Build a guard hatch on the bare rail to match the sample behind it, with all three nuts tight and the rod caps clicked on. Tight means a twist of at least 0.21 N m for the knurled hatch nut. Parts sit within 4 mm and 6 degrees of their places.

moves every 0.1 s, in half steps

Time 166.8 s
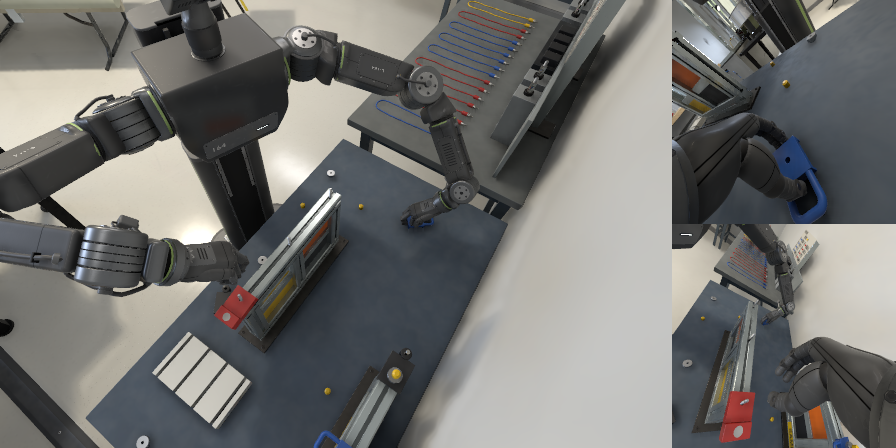C560 R455647311500600500589500545021t513523604i520556605m505556605r492534556l482533550e365614317 L567742398500600500600500510047t513493605i520433605m506433605r492466555l482467550e555653443

Lt500501500i500505500m499500500
Lt500497500i500501500m500501500
Lt501491499i500502499m500503499r500500498l500500499
Lt501486499i500504499m500506499l500500498
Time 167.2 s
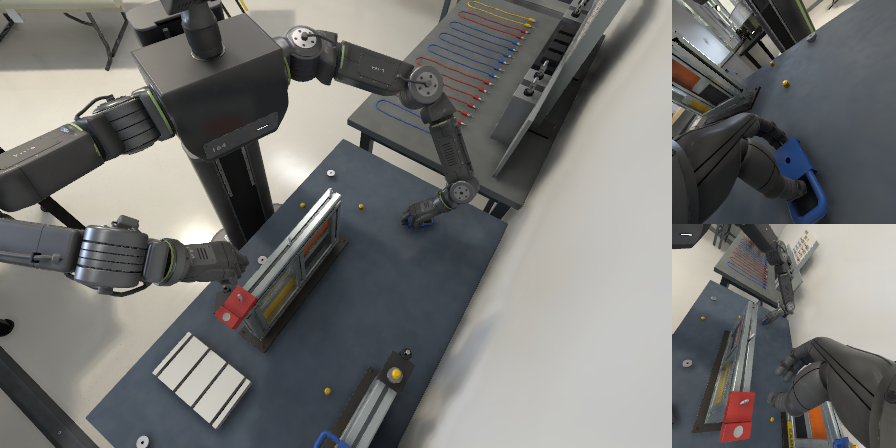C560 R455647311500600500589500545021t513523604i520556605m505556605r492534556l482533550e365614317 L567742398500600500600500510046t513492605i520433605m506433605r492466555l482467549e555653443

Lr500500497l501500498
L498496501t500487499i499507500m499507499l501500498
L496480499500498500500r500500498l501499498
L495458495500492500500r500500498l500500498
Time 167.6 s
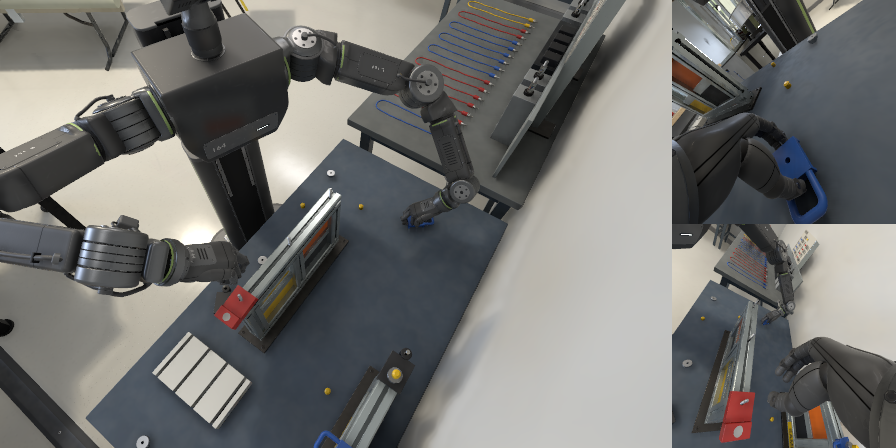C560 R455647311500600500589500545021t513523604i520556605m505556605r492534556l482533550e365614317 L566740397500600500599500511045t513491605i519434606m505434605r492466552l483467547e555653444

L484430482500470500500i500507499r500500498l500500498e509454539
L472412466500448500500e509444554
L459402451500430500500r500500498l500500498e505444563
L449400446500422500500e500448566
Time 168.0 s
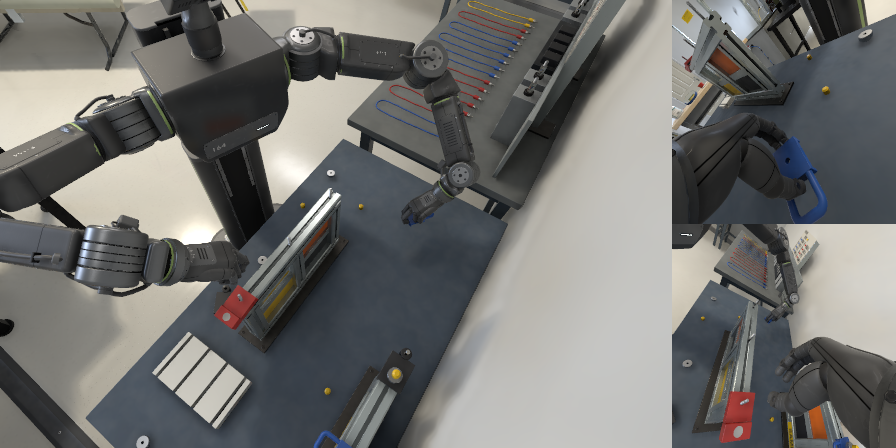C560 R455647311500600500589500545021t513523604i520556605m505556605r492534556l482533550e365614317 L561725391501600501591499542045t512491605i520434605m505434605r492467550l482467545e556644453

L444398441498418501500e498452559
L437396439498418501500r499499498l500499499
L428394437499418502500
L419392433497420503500
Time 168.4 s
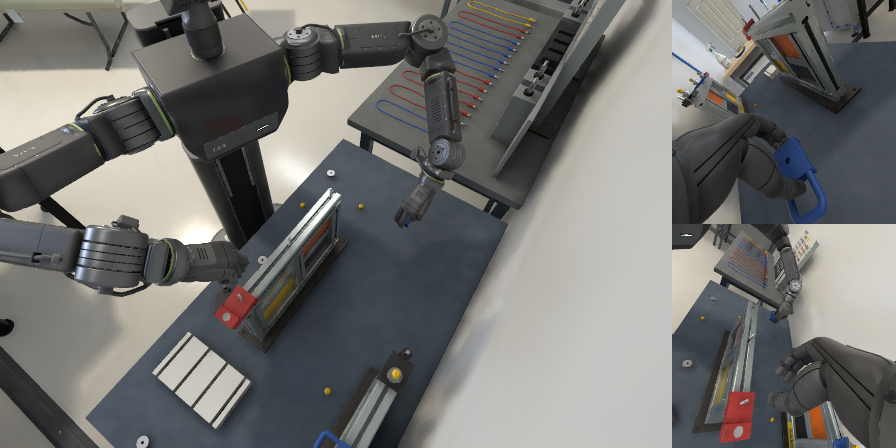C560 R455647311500600500589500545021t513523604i520556605m505556605r492534556l482533550e365614317 L550706380501600501559498581045t512491605i520434605m505434605r492466548l482466544e555635463

L411392434497424503500
L404394433496428501500e501460481
L399398437498432501500e504452462
L393402439498436501500
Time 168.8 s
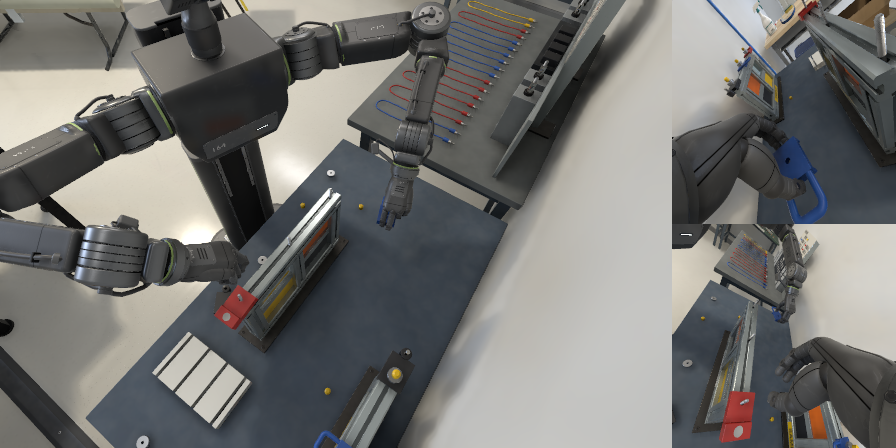C560 R455647311500600500589500545021t513523604i520556605m505556605r492534556l482533550e365614317 L533688368501600501518499598045t512491605i520434605m505434605r491466548l482466543e555627461

L388410440498436501500
L384416441496434501500
L377426441496430501500
L372432443497428503500e446406330
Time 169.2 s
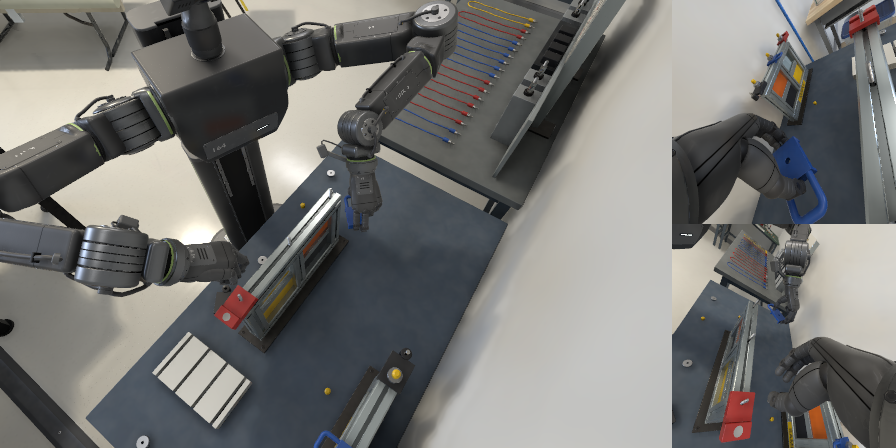C560 R455647311500600500589500545021t513523604i520556605m505556605r492534556l482533550e365614317 L512673357501600501477500597045t512491605i520434605m505434605r491466548l482466543e554615441

L366444446499424502500e401374318
L366456451498420501500e354354327
L371472453500418500500e317366346
L378486459498422499500e305396376
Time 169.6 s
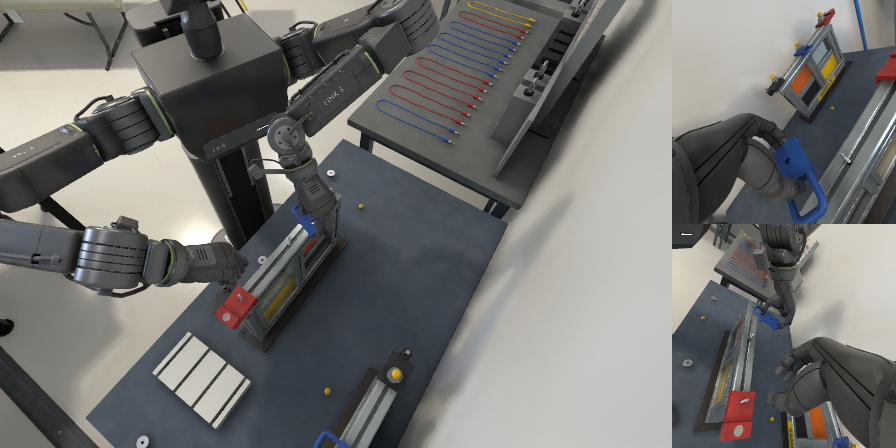C560 R455647310500600500589500545021t513523604i520556605m505556605r492534556l482533550e365614317 L489666347500600501434499575045t512491605i520434605m505434605r491466548l482466543e531591410

L403504471498438499500e333438410
L433518484498456499500e385478437
L467516493498476501500e440498465
hold
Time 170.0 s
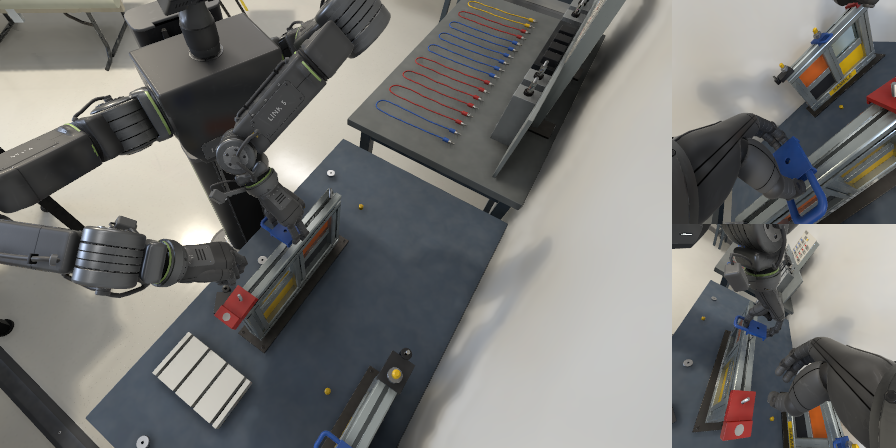C560 R455647310500600500589500545021t513523604i520556605m505556605r492534556l482533550e365614317 L477668343501600500416501555045t512491605i520434605m505434605r491466548l482466543e507584397

L499502502
hold
hold
hold
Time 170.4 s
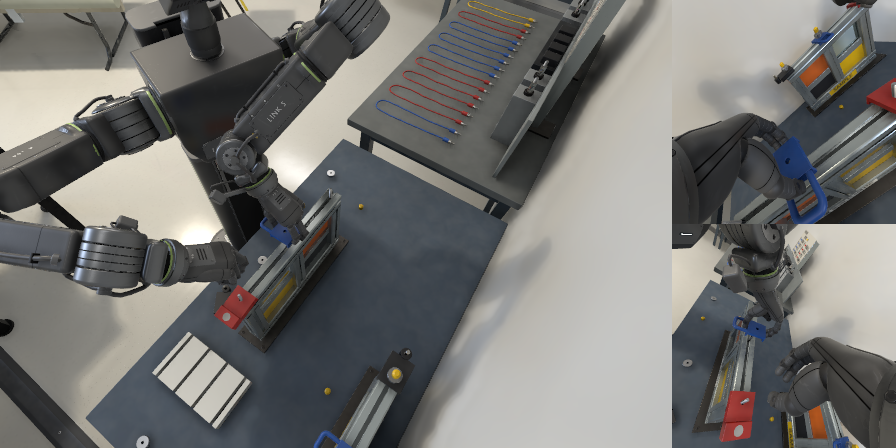C560 R455647310500600500589500545021t513523604i520556605m505556605r492534556l482533550e365614317 L477668343501600500416501555045t512491605i520434605m505434605r491466548l482466543e507584396

hold
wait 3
L501498504
L503498503
hold
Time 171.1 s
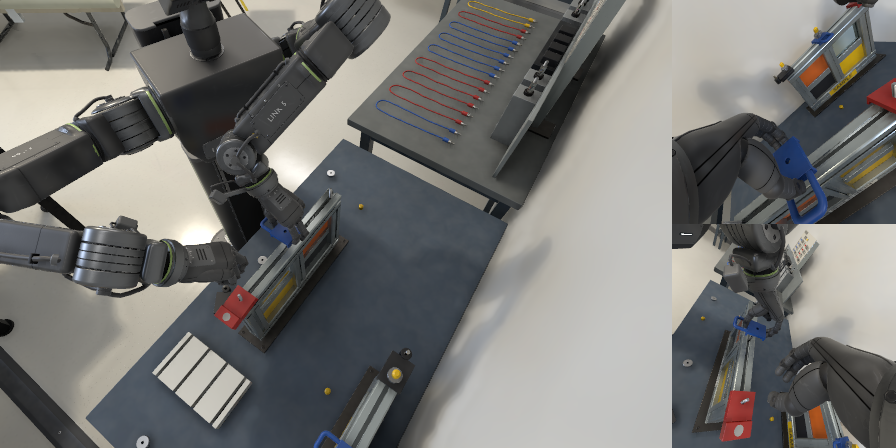C560 R455647310500600500589500545021t513523604i520556605m505556605r492534556l482533550e365614317 L477668343501600500416501555045t512491605i520434605m505434605r491466548l482466543e507584397

hold
hold
L505502505502500499500
L507504504
L509506504502498501500
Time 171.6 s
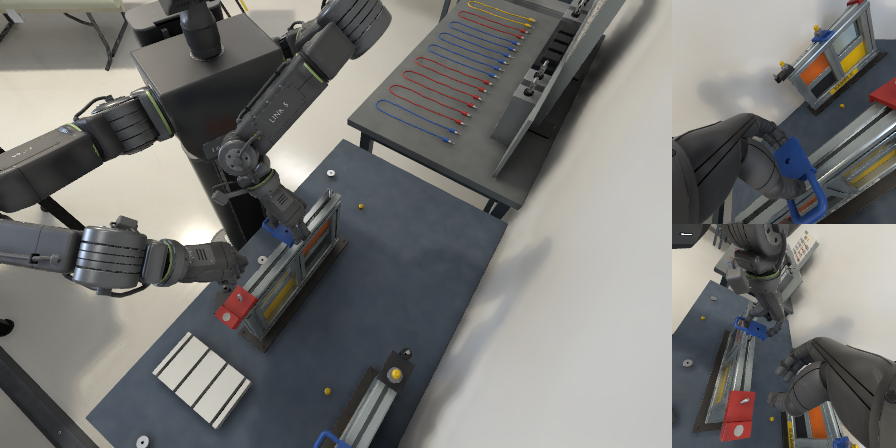C560 R455647310500600500589500545021t513523604i520556605m505556605r492534556l482533550e365614317 L478669343501600501416500555045t512491605i520434605m505434605r491466548l482466543e507584397

L505506503
L503508503
L501510504
L501514504
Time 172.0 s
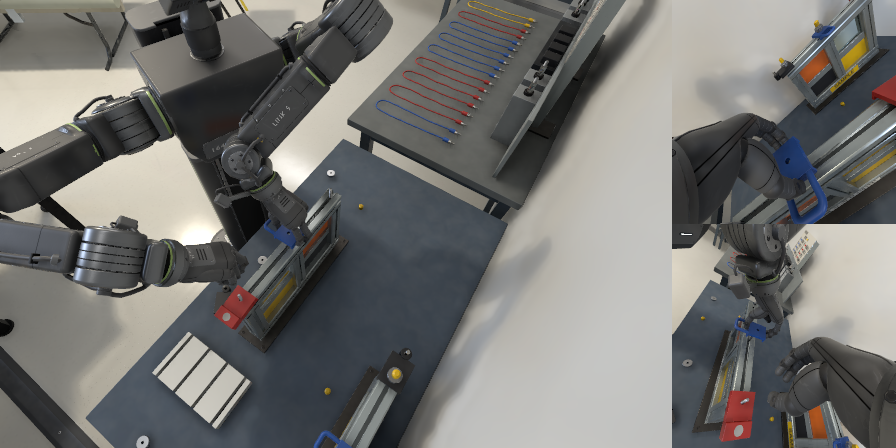C560 R455647310500600500589500545021t513523604i520556605m505556605r492534556l482533550e365614317 L479671343500600501416500554045t512491605i520434605m505434605r491466548l482466543e508585396

L501514502t501487499i499507499m501507498r500499499l500499499e507518488
L501516502e512524484
L501516502e515526486
Le509518489
